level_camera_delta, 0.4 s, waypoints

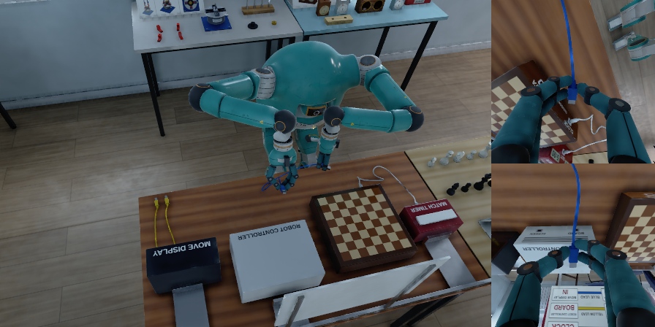R 146 957 674, 5 94 -33, 97 3 25, 7, tips 0 -12 145, 12 11 146, -12 13 147. L 326 1060 849, 1 99 -11, 29 11 95, 7, tips 0 13 145, 12 -8 146, -12 -13 146. Base. Camera 1178, 2 78 62, 100 -2 0

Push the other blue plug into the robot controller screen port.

R498454484499496502493t500517492i500486494m500485494 L550424464484543499493t500483492i500513494m500513495 B500500500
